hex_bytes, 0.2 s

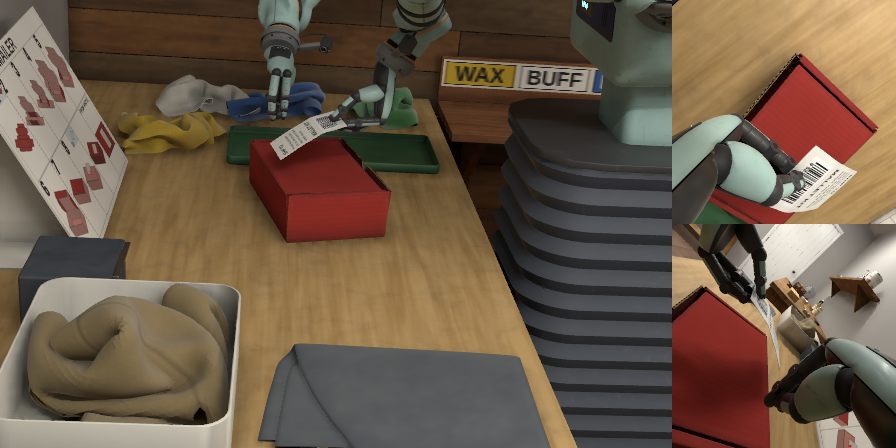R -55 516 1615, -1 95 -31, -5 -31 -95, 0, tips 10 42 102, 17 35 103, 2 42 105. L 37 490 1518, -89 37 -25, -36 -93 -10, 0, tips 14 -32 104, 18 -40 105, 5 -41 105. Base. Camera 645, 3 40 92, 100 -7 0

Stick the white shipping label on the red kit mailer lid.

800800800800800800FFF80080080080080080080080080069D7767B782E8377DDFFF800800800800800800800800800800800800
